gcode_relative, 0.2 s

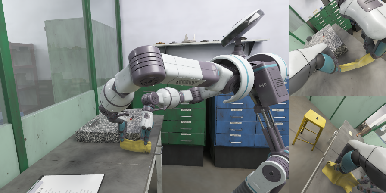R 383 469 922, 11 13 -99, -69 72 1, 0, tips 21 47 154, 26 66 156, 9 56 79. L 496 557 928, -1 0 -100, -69 73 0, 0, tips 22 -53 154, 24 -73 156, 9 -56 79. Camera -533 1104 1401, 80 -56 -19, -58 -81 -4

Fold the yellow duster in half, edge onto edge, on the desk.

T1 G91 G1 X-0.5 Y1.1 Z8.0
T2 G91 G1 X-1.4 Y0.6 Z5.9 A0.0 B0.0 C0.0 S0.3
